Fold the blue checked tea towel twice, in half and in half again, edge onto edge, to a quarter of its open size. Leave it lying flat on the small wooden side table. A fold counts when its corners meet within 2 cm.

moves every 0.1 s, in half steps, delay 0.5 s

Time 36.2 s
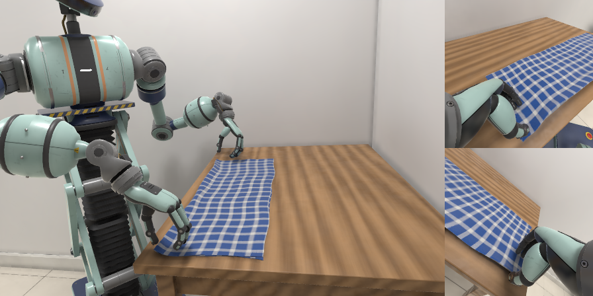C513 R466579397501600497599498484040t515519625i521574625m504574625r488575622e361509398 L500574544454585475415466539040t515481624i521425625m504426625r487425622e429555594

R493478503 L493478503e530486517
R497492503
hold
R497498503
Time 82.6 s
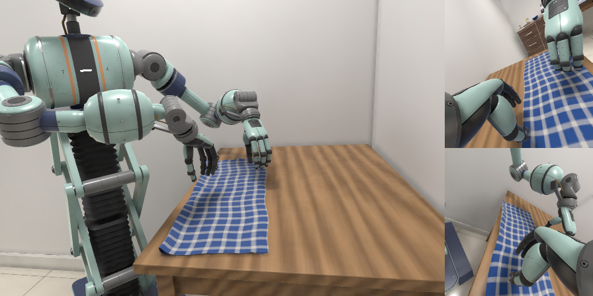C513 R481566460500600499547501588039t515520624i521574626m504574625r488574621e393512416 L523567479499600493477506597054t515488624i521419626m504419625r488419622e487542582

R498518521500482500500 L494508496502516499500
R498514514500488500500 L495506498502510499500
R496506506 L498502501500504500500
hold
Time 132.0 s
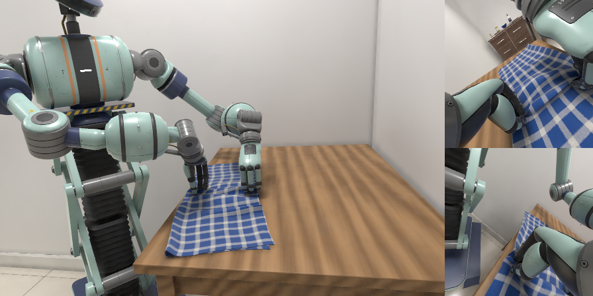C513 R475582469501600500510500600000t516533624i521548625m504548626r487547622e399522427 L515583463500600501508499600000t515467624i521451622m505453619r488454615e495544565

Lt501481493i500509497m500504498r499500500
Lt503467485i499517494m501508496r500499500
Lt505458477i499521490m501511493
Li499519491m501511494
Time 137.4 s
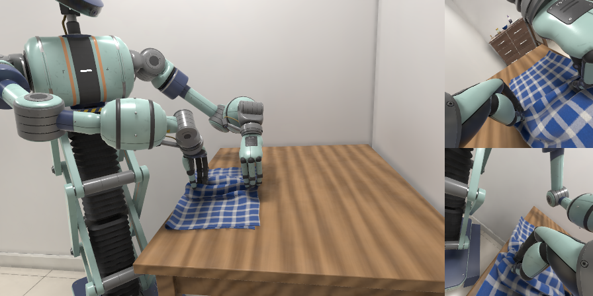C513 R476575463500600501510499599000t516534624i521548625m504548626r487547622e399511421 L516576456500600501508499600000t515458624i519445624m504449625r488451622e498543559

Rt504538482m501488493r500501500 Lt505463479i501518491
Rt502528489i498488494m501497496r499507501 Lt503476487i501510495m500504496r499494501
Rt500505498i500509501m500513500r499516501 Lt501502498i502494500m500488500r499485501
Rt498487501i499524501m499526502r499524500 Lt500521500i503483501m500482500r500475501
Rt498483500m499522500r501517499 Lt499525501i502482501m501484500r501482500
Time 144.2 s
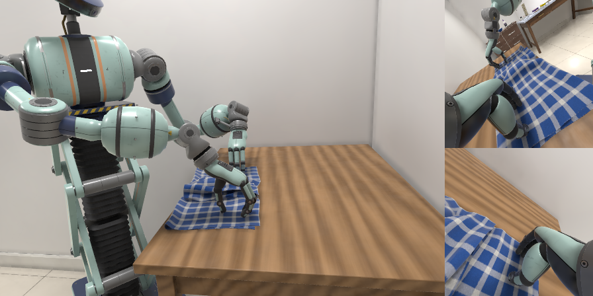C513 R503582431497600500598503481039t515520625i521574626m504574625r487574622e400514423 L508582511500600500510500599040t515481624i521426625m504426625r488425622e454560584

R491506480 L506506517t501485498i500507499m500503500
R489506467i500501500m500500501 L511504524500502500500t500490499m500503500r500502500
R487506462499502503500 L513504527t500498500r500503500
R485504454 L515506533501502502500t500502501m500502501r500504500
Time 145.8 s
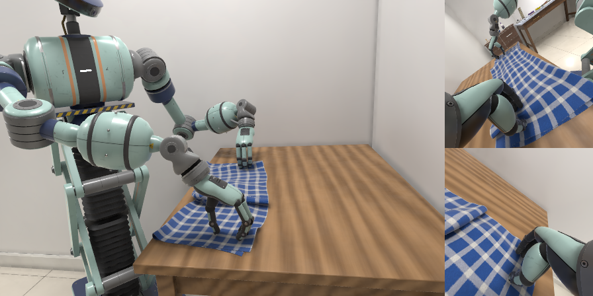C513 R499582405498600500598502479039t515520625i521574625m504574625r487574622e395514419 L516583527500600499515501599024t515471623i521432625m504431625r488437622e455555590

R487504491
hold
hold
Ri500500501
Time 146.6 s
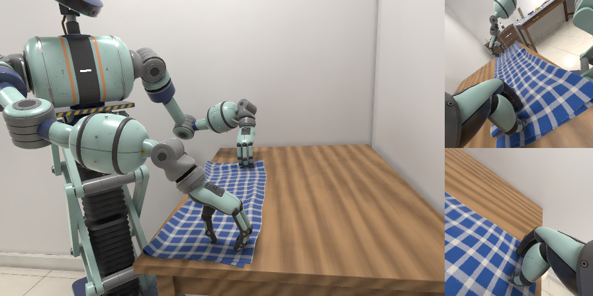C513 R498582397498600501598502478039t515520625i521574626m504574625r487574622e396514419 L517582528500600500515500599024t515471624i521432625m504431625r488437622e455555591

hold
hold
hold
hold
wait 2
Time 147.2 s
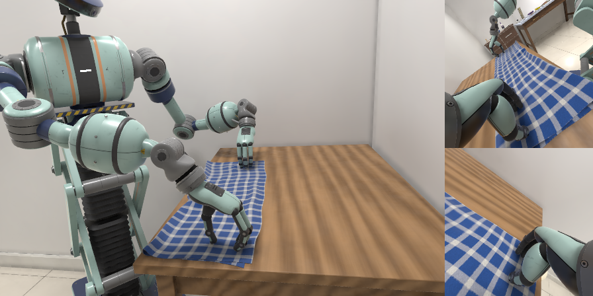C513 R498582397498600501598502478039t515520625i521574626m504574625r487574622e396514419 L517582528500600500515500599039t513486624i521432625m504431625r488437622e455555591

Ri499500499
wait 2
R490504502m499502500
R490502502 L500504504t502492500i499493500m500494500r500490500
R491492504499496503500 L499494503t502491501i499492500m500493501
R490480507499488503500i500500501 L499482498t503491501i499492500m500493501r500490500
R491466513500480500500 L498468492500502500500t501496500i500497500m500498500
R490456520502476499500m501499500 L499460487t500501500i500501500m500501500
R488452527500472500500i501500500m501498500 L499456478
R488452536500468500500 L499456470500500500500
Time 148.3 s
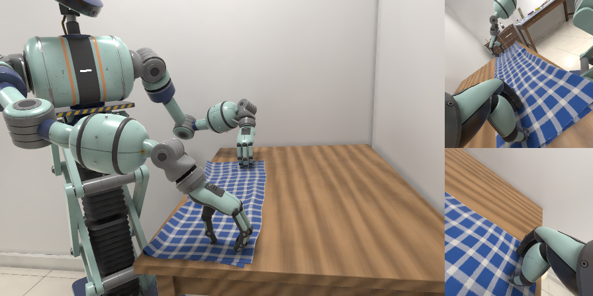C513 R498582396498600501598502478039t515520625i520574625m504574625r487574622e396514419 L517582528500600500515500599041t513486624i521431625m504430625r488435622e455555591

R487456543502464499500e504478498 L499460461
R485462549502464499500e505478497 L500464456
R484464556500466500500 L499468450502500499500
R482472561500466500500 L497474446
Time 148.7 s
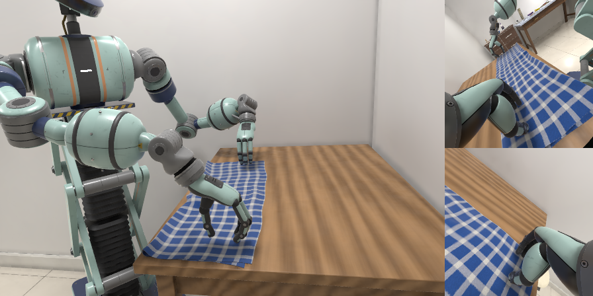C513 R497577398497600500600503492040t515520625i520574626m503576625r487574622e394512417 L517577526500600500516500599039t515478624i521424625m504425625r488425622e458554591

R483478563500466500500 L499480441
R483484567502464499500 L499484436
R481488568503464501500 L499488435e548500443
R480494571501466502500 L498492433
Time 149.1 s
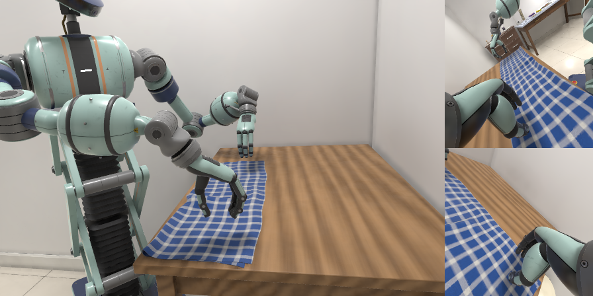C513 R495568406498600500598502518039t515520625i521574626m504574625r487574622e391508413 L517568518500600500516500599039t515480624i521426625m504426626r488425622e466553588

R481498573500466500500 L498498433
R481502573500464500500 L500502432
R480506571500464500500e520512519 L500506432
R482510570502466499500 L498510433
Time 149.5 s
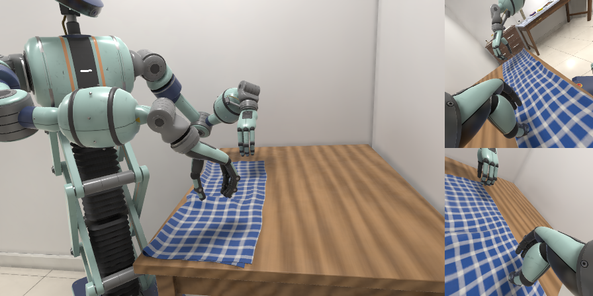C513 R492563420499600500590501543039t515520625i521574626m504574625r487574622e389508412 L518564504500600502516499599039t515480624i521426625m504426626r488425622e475552582

R482512566500466500500e523510522 L498512437499500498500
R480516566501464502500e529502524 L498516439
R482520561501466502500e528504527 L498520444
R484524556500466500500e528516531 L497522446
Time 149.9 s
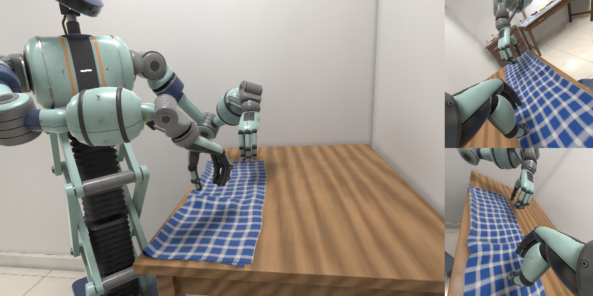C513 R488563435499600499576502565039t515520625i521574626m504574625r487574622e390510413 L518563489500600502516499599039t515480624i521426625m504426626r488425622e483552572

R484526551500466500500e529522535 L498524453500500500500
R485528544500466500500e530522537 L499528459
R490526535500470500500 L499526470
R492524526500476500500 L497522479
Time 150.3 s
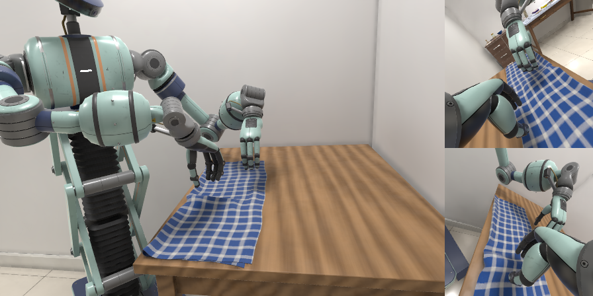C513 R484566449499600499556501583039t515520625i521574626m504574625r487574622e393511415 L518566474500600502516498599039t515480624i521426625m504426626r488425622e487552561

R493518519500480500500 L498518486
R494512511500486500500 L498514492
R494506507500492500500
hold
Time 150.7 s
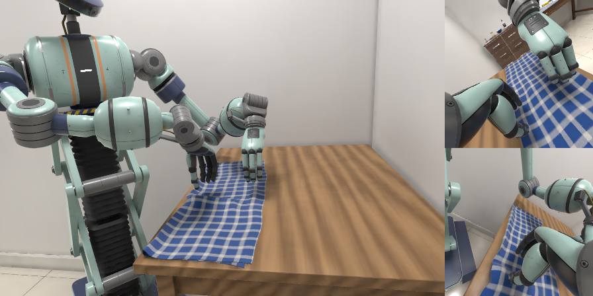C513 R481572460499600499533501595039t515520625i521574626m504574625r487574622e397514421 L518572463500600503516497599039t515480624i521426625m504426626r488425622e488554552

hold
hold
hold
R498500501 L498502501
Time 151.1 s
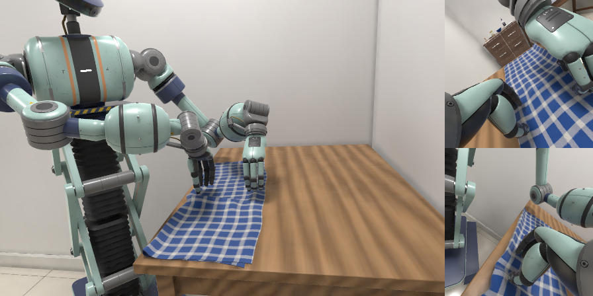C513 R480577463499600499518501598039t515520625i521574626m504574625r487574622e400517425 L518577459500600502516498599039t515480624i521426625m504426626r488425622e487555550

R496510502 L494512501500502500500
R495520504 L490520502
R495520504 L492522502
R496516502501502497500 L496518502
R496514502 L499514503
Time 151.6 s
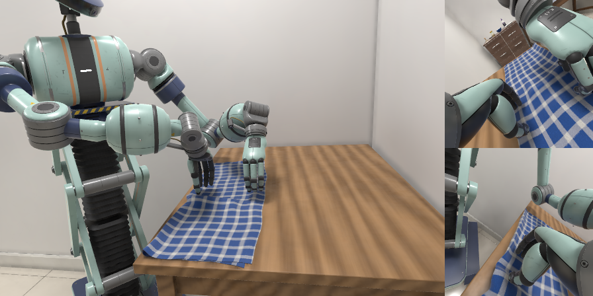C513 R480577464499600500516501599039t515520625i521574626m504574625r487574622e401517426 L518577459500600502516498599039t515480624i521426625m504426626r488425622e487555550

R496512502500500500500 L499512503
R496510502 L499510503
L499510503500500500500
R496508502 Li501500500
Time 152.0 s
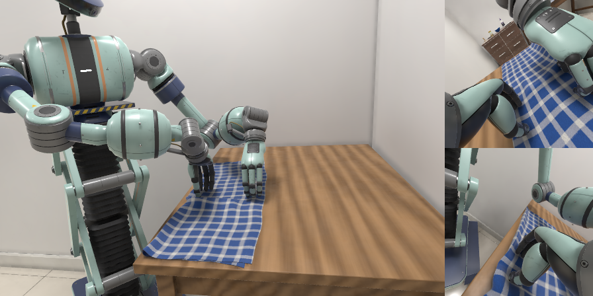C513 R480581464499600500517500599039t515520625i521574626m504574625r487574622e401519427 L517581459500600502517498599039t515480624i521426625m504426626r488425622e485556550

R496506500 L500508504
Li501499501m500498501
Ri500501500m499501501
Rt500501500 Lm499498501
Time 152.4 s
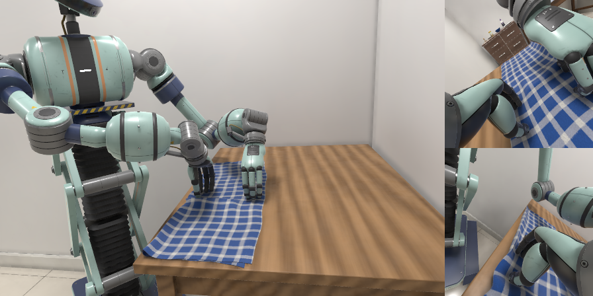C513 R480582464500600500517500599040t515519624i521574625m504574625r487574622e400520427 L517582459501600501517499599039t515480624i520426625m504427625r488425622e485556550

hold
R498506501 Li500499500
Rm500502501 Lm500498501
L499508503
L499504503
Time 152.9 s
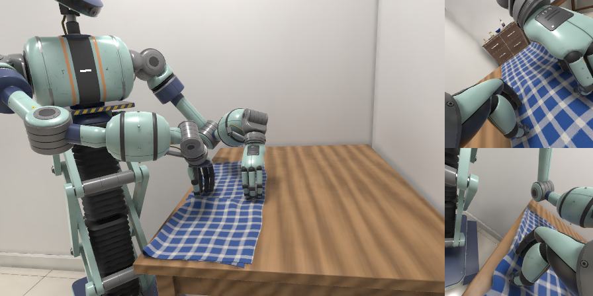C513 R479582464500600500517500599040t515519624i521574625m504574625r487574622e400520427 L517582459501600501517499599039t515481624i521426626m504427625r488425622e484556551

L499502503
L498500501i500498500m500497501
Rt501502499m500502500 L497502499
L497502495
Rt501502500 L498502492
L498502492
L497502495
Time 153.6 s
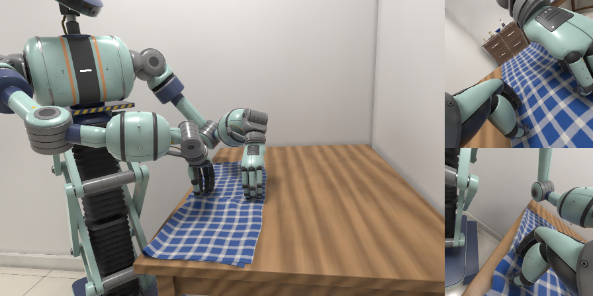C513 R479582464500600500517500599040t515519624i521574625m504574625r487574622e400520427 L517582459501600501517499599039t515481624i521426625m504426625r488425622e484556550

Rt500501500m501502501 Li501500500
Ri499501500
Rt500500501 L498504501
Rm500502501 L498508501
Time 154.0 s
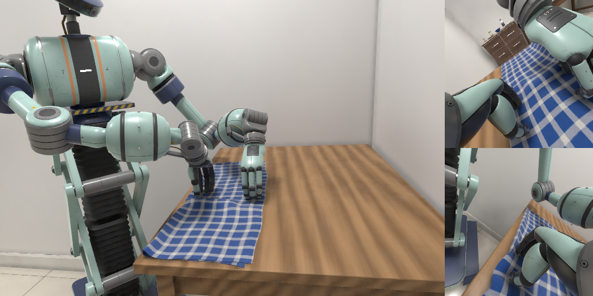C513 R480582464500600500517500599039t515520624i521574625m504574625r487574622e400520427 L517582458501600502517498599040t515481624i521425625m504426625r488425622e485556549

Li499500501
Ri500500501 L499508503m500496502
Ri501500500
Rt499499500i501499500
Rm499501501 Li500498500
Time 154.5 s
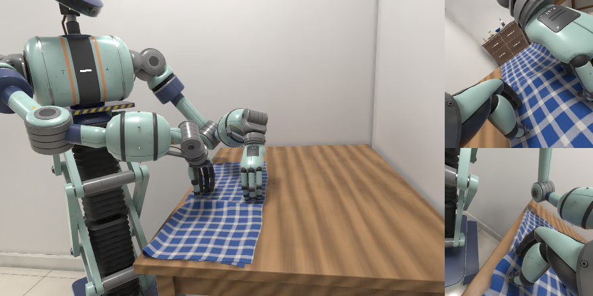C513 R480582464500600500517500599039t515520624i521574625m505574625r487574622e400520427 L516582457501600501517498599039t515481624i522426625m504426625r488425622e485556549

Rt499499499 Lm500496501
R496506502t500504499i500498500m500498500r500498500 Lt500497500i500504500m500501501r500503500
R497506503t500506500i500495500m500495500r500495500 L500508504t500495500i500506500m500505500r500506500
R498506505t500504500m500495500 L502508508t500495500i500506500
R498508505t500504500i500495500m500495500r500495500 L501510513t500495500i500507500m500505500r500506500
R499508507t500505500i500495500m500495500r500495500 L501508513t500495500i500507500m500505500r500506500
R499506507i500495500m500495500r500495500 L501508513t500495500i500507499m500505500r500506500
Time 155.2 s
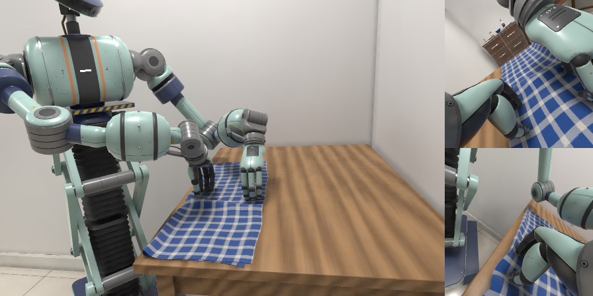C513 R479582464500600500517500599039t515520625i521574625m504574625r487574622e400520427 L516582457501600501517499599039t515481624i521427626m504426625r488425622e485556549

R499508507t500505500i500495500m500495500r500495500 L501510513t500495500i500508499m500505500r500506500
R499508507t500506500i500495500m500495500r500495500 L501510513t500495500i500507499m500505500r500506500
R497508508t500507500i500495500m500495500r500495500 L501510513t500495500i500503500m500504500r500506500
R498506510i500495500m500495500r500495500 L501510513t500494500i500499500m500504501r500506500
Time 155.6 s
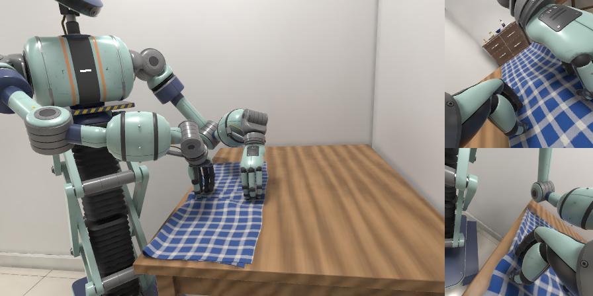C513 R480582465500600500517500599032t515522625i521569625m504569625r487569622e400520427 L517582457501600500517499599029t515475625i521431626m504431625r488431622e485556549

R498508510i500494500m500495500r500495500 L501510513t500494500m500504501r500506500
R500508509t501502499i500494500m500495500r500495500 L501510513t500493499m500505500r500506499
R497508508i500494500m500495500r500495500 L501510513t499493500m500501500r500506499
R497506508i500494499m500495500r500495500 L503510512t499493500r500506500
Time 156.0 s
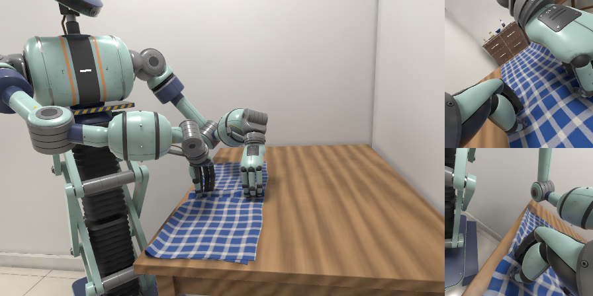C513 R480582466500600500517500599023t515525625i521563626m504563625r487563622e401520428 L517582458501600501517499599017t515470625i521438626m504438625r488439622e484556550

R499506507i500494499m500495500r500495500 L503510512t499494500r500505500
R499506507i500495499m500495500r500495500 L501510511t499492499
R499508507m500495500r500495500 L501510511t499492499
Rt500505500i500499500m500499500 Lt499495498i500503499m500502499r500493499
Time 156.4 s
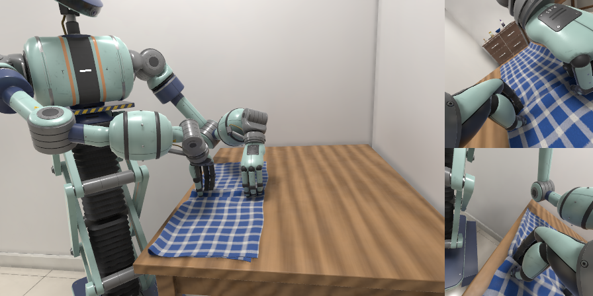C513 R480582467500600500517500599014t514528625i521558626m504557625r487557622e401520428 L517582460501600501517499599012t516466625i521437626m504441626r488446622e484556552

R497506503t502521495i499492497m500497498 L501508506t501481491i499512496m500507497r500494500
Rt504536486i498484492m501493495 Lt503466483i499521493m501513495r500497500
Rt506541480i498479489m501489494 Lt504461478i499523491m501514494
Lm501513495
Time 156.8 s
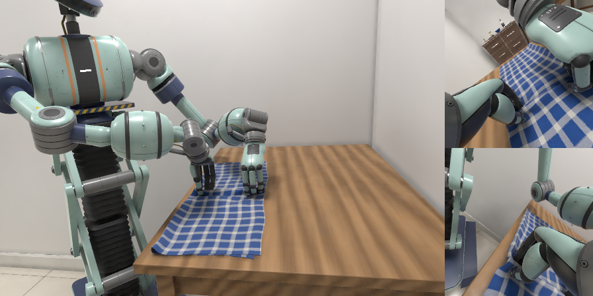C513 R480582469500600500517500599007t515528624i521550625m504550625r487550622e402520429 L517582461501600501517499599006t516460626i521436626m504441626r487452622e485556553

hold
Rt505539481i498479489m500488494 Li494520491
Rm499487494
Rt506540480i498478488
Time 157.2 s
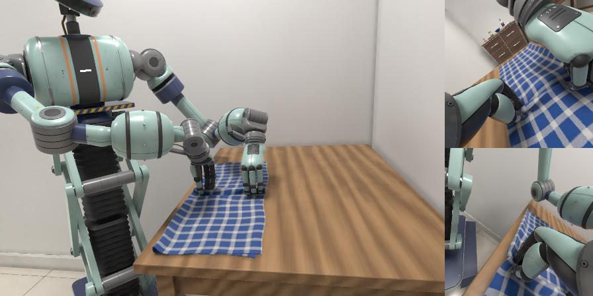C513 R480582469500600500517500599001t515531624i521547624m504548625r487547622e402520429 L517583462501600501517499598000t516456624i521440625m504443625r487447622e484556553

Rt506541480i497478488m502487493
hold
hold
Rt506542480
